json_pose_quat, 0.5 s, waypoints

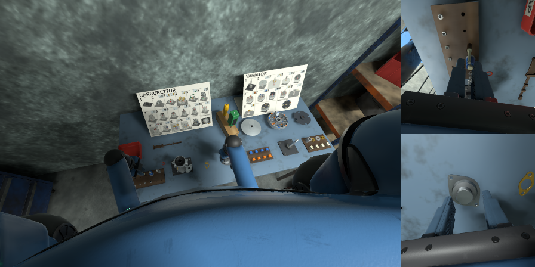R 346 -216 55, 0 0 -100, -12 99 0, 47. L 349 259 105, -4 -14 -99, 97 -24 0, 15. Base. Camera 93 -12 930, 45 -9 -89, -20 -98 0
{"right": {"position": [0.346, -0.216, 0.055], "rotation": [0.000, 0.059, -0.998, 0.000], "gripper": 0.047}, "left": {"position": [0.349, 0.259, 0.105], "rotation": [0.042, 0.786, 0.614, -0.057], "gripper": 0.015}, "base": [0.000, 0.000, 0.000]}

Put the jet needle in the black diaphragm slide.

{"right": {"position": [0.346, -0.215, 0.055]}, "left": {"position": [0.350, 0.259, 0.093], "rotation": [0.043, 0.786, 0.614, -0.056]}, "base": [0.000, 0.000, 0.001]}
